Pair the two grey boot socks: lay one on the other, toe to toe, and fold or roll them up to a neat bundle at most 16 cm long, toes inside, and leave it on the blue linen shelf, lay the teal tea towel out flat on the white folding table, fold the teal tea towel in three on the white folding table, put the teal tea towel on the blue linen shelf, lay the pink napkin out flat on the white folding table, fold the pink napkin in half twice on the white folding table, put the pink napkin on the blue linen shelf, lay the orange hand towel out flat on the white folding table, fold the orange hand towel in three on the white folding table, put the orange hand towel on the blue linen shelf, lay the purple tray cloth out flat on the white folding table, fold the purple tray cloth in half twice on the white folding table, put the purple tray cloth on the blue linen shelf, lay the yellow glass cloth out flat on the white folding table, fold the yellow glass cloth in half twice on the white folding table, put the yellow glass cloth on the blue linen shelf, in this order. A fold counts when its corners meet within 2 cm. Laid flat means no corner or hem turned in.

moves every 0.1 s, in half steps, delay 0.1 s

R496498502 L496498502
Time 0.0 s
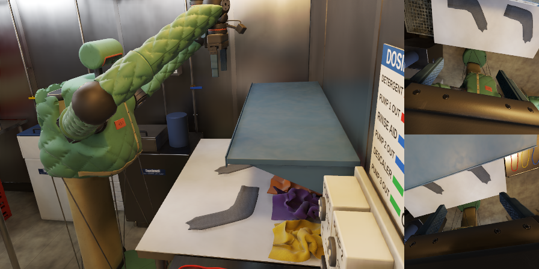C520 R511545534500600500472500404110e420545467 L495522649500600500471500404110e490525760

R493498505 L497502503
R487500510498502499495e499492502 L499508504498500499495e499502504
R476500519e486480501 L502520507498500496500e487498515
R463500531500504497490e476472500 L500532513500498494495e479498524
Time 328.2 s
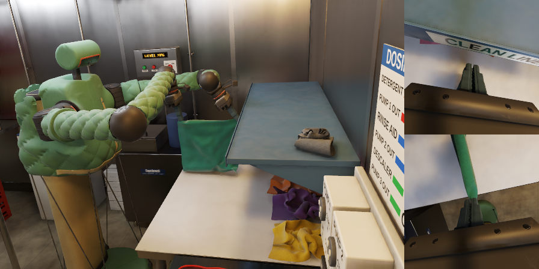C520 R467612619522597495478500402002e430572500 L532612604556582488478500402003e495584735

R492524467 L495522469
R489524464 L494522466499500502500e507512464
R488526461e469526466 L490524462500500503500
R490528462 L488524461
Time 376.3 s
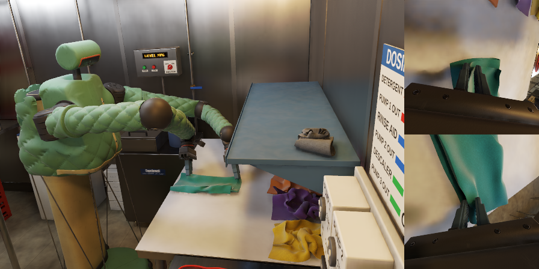C520 R470677605499581442469445423016e449573528 L527677590510578439462446425018e486633744

R500480516 L495478515e502488507
R499474520500500500506 L493476518
R496472517 L493474518
R494470510501500498505 L494474513502500501504
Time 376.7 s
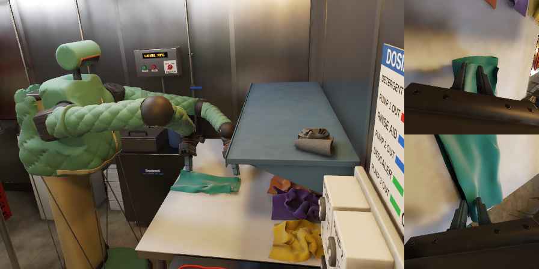C520 R471673609499581442469444423022e450572530 L526673593511579439461447425020e486630747

R493474499504500498500 L495478503503498500500
R492478491508498499503 L497480492507496498504
R486482483514496496500 L494480479514494496500
R481482476519496493504 L493478471518494494503
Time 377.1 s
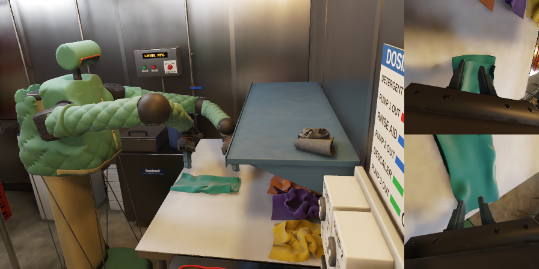C520 R469668609500584445470448420028e448569528 L526668593513581442462450422028e487628748

R476482466525496492500 L493476465525492492500
R474482462528494495503 L490480462528490492503
R477480462529492493500e431508402 L488478458529488491500
R479480463532492490503 L490480460532488490503e528458403
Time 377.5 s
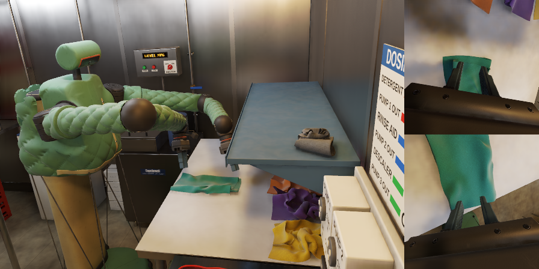C520 R465665602507592463471466411035e438568511 L525664586520589459466467412034e492621735

R479482466531494492500 L490482462531488492500
R480482465529494493500 L489482464528488492500
R480486468526494494500 L489486467525490492500
R484488473521496494500 L492486472522492493503
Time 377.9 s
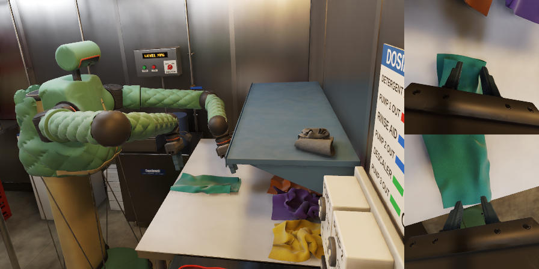C520 R461661594514598484474488404038e420571490 L523661578529594481473489405037e497612716

R489492482517496496500 L493488481515494495500
R494496492510498498505 L497492492510496498500
R498498499504500498500 L498494499
hold
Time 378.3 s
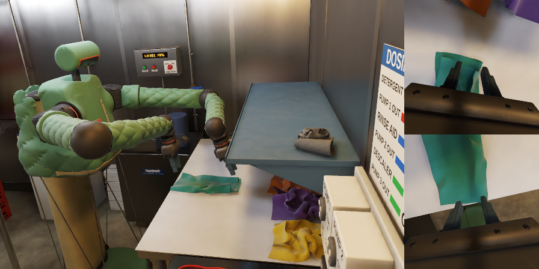C520 R459660590517598495476500403043e408575479 L522660573532594492476500403040e498607705

R500496503500500500497
R497496503
L499496502
hold
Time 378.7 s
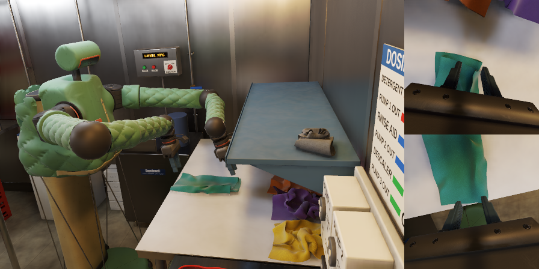C520 R459660590517598496476500403040e407575478 L522660573532594492476500403040e498607704

hold
hold
hold
hold
R499498504 L499496504
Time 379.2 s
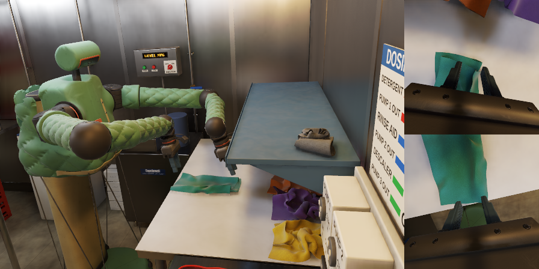C520 R459660590517598496476500403040e407575478 L522660573532594492476500403040e498607704

hold
hold
hold
R502500513500500500495e515500510 L496502502
R506506524500500500484 L492506501500498500503
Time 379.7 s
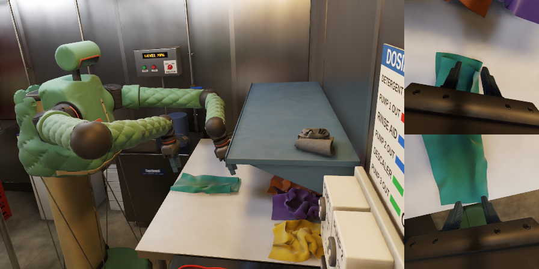C520 R459660590517598496476500403040e408575479 L522660573532594492476500403040e498607704

R509514536 L487514500502500501500
R511524543500498500485 L484522494500500503500
R517528548 L484524494500500503495
R517530548500500500496 L484524494500500503500
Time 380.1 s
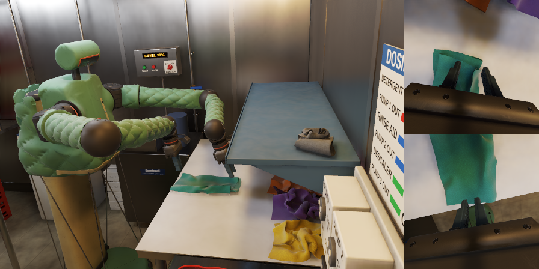C520 R461664597517598496477500403012e415576484 L520663572531595493477500403043e498609703

R513528543 L485524495500500503500e497516485
R508526533 L485522495
R505522522500500500500 L488520498
R501522514500500500494 L490520499
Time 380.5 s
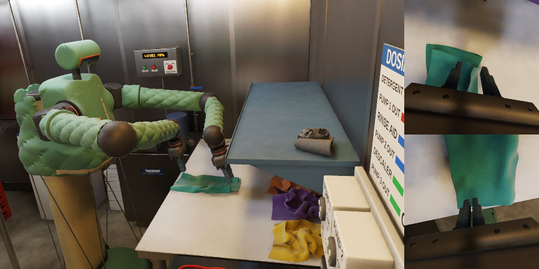C520 R465670605517599496477500403006e424580491 L518669571529595493477500403038e498611701

R501520508 L496518502
R501520508 L497518500
R501520508e509514508 L497516500
R499518507 L496514502
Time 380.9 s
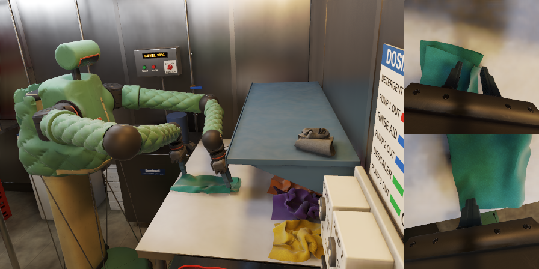C520 R465675607516599496477500403000e426584494 L516674571529595493477500403038e497614701

R498512506 L496510502
R499506504 L496506502
hold
hold
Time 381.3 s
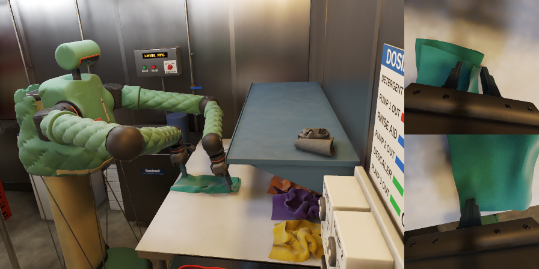C520 R466679608516599496477500403000e428585495 L516677570529595493477500403038e497616700

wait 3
R499500502
hold
R499500502
R499500504
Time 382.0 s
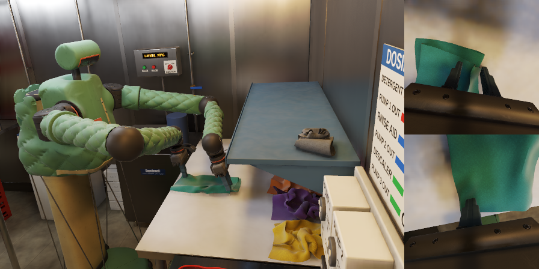C520 R466679608516599496477500403000e428586495 L516677570529595493477500403038e497616700

R497502503
R499500502
hold
hold
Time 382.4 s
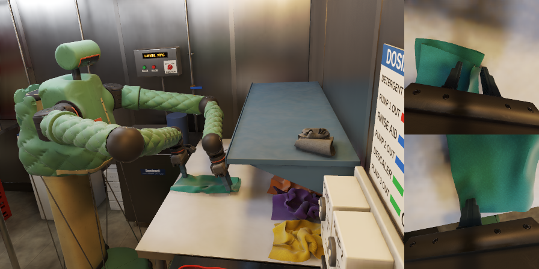C520 R466680608516599496477500403000e428586495 L516677570529595493477500403038e497616700

hold
L499498502500500500497
R499500502
L499496502500500500490
hold
R499498504 L497496503
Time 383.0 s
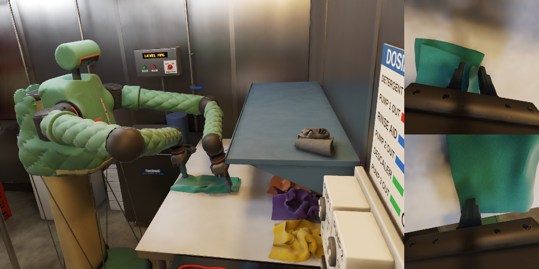C520 R466680608516599496477500403000e428586495 L516677570529595493477500403028e497616700

R499500504 L497498503
L499498502500500500491
hold
hold
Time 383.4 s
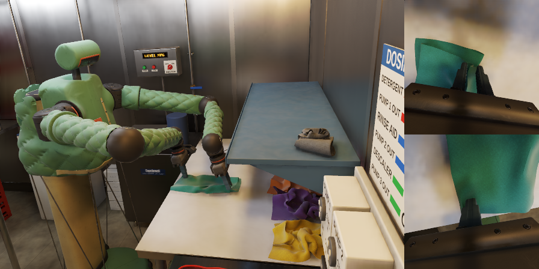C520 R466680608517599496477500403000e428586495 L516677570529595493477500403019e497616700

R499500502
L497496503500500500491
hold
hold
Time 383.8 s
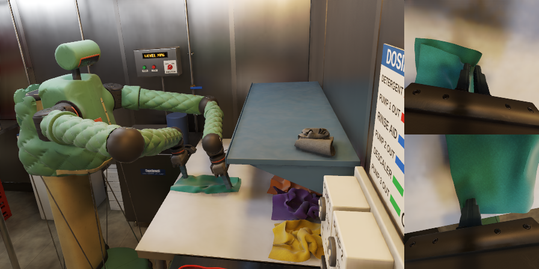C520 R466681608517599496477500403000e428587495 L516677570529595493477500403010e497616700

R499500502
hold
hold
hold
hold
R499500502
hold
hold
R497500503
hold
hold
R499500502
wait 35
L499498502500500500495
hold
hold
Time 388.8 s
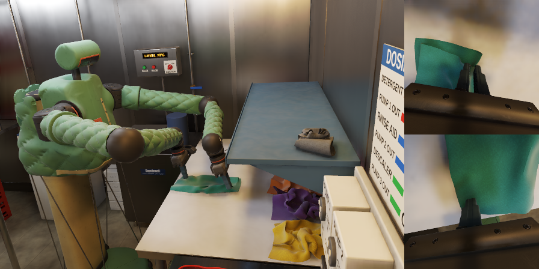C520 R466681608517599496477500403000e428587495 L516677570529595493477500403006e497616700

L497496503500500500503
hold
hold
hold
hold
L499498502
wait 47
L502490504498500499500
L505484507
L508474509500498497500e503488503
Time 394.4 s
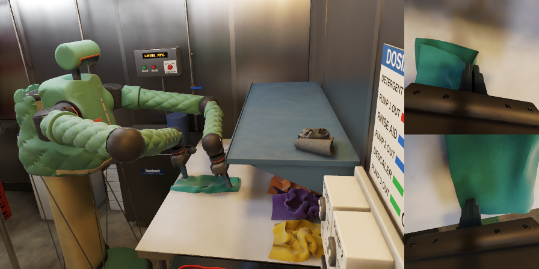C520 R466681608517599496477500403000e428587495 L516676571529595493477500403003e497616700

L510466513498498496500
L513464516498498496500
L512466520498498496500
L512466523497498497500
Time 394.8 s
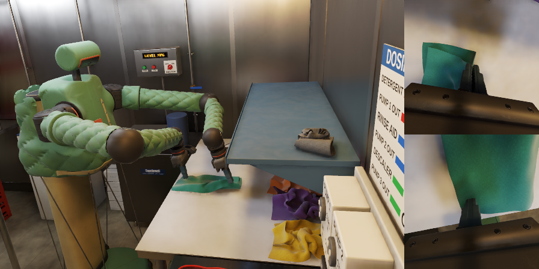C520 R466681608517599496477500403000e428587495 L519671573532595493478500403003e498612703

L513464524495500496500
L515464529495500496500
L514466533495500496500e500486531
L515470534495500496500
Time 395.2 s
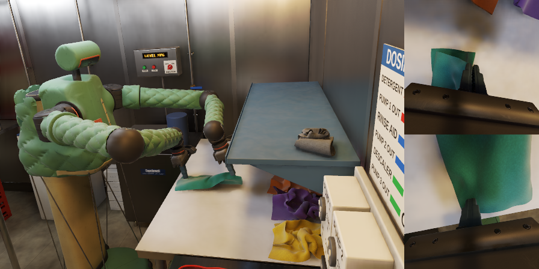C520 R466681608517599496477500403000e428587495 L522664578534593490478498402003e498610710

L515474534494500498500
L512484532
L514490533497500500500
L513494534497500500500
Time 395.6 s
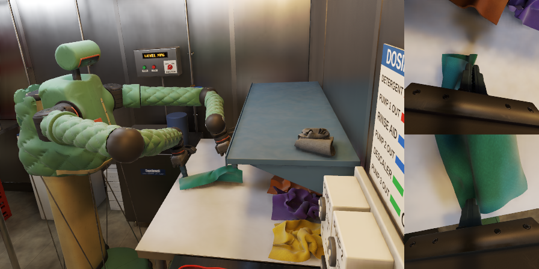C520 R466681608517599496477500403000e428587495 L525659585536593487478495403003e498607718

L514496539497500500500
L512496539497500500500
L510496538497500500500e494502532
L507498529
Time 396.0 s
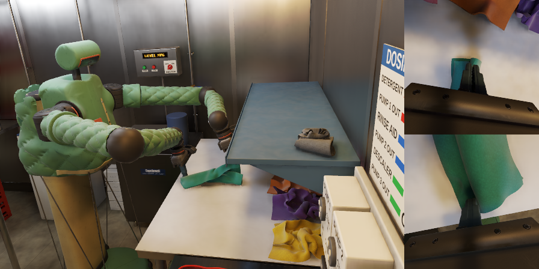C520 R466681608517599496477500403000e428587495 L528658593535592485478493403003e496608727

L503498521
hold
L500496503
R497502500
